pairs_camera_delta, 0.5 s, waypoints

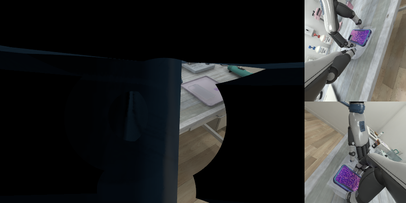R -55 59 722, -2 77 63, -93 21 -29, 80, tips 21 15 177, 30 116 178, 6 116 178, -17 113 173, -40 113 155. L -176 171 601, -33 84 43, 7 47 -88, 42, tips 79 -148 105, 38 -204 137, 6 -217 145, -25 -206 138, -57 -175 121. Camera 507, 0 -80 -61

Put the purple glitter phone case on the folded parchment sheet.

R: position x=-2 y=+3 z=+4 rotation rx=+0.0 ry=+0.1 rz=+0.0 grip=-15 thumb thumb_x=+0 thumb_y=+8 thumb_z=-1 index index_x=+0 index_y=-4 index_z=+0 middle middle_x=+0 middle_y=-3 middle_z=+0 ring ring_x=+0 ring_y=+0 ring_z=+0 little little_x=+0 little_y=+0 little_z=+0 | L: position x=+1 y=+4 z=+0 rotation rx=-1.9 ry=+0.1 rz=+0.3 grip=-2 thumb thumb_x=-1 thumb_y=+0 thumb_z=+0 index index_x=+3 index_y=+4 index_z=+5 middle middle_x=+1 middle_y=+0 middle_z=+0 ring ring_x=+0 ring_y=+0 ring_z=+0 little little_x=+0 little_y=+0 little_z=+0
